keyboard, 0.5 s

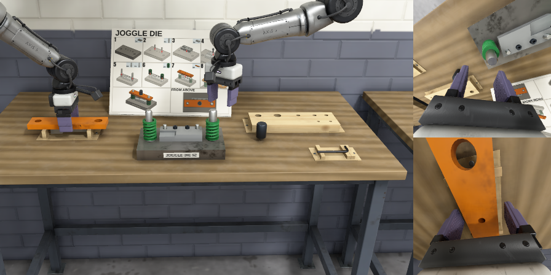R -418 593 1298, 1 100 -1, 5 -1 -100, 80. L 52 479 1224, 0 100 0, -84 0 54, 52. Base. Camera 636, 1 44 90, 100 -2 0

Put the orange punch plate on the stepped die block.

R> f4 s2 x47 L> d73 r2 w30 q44 z5
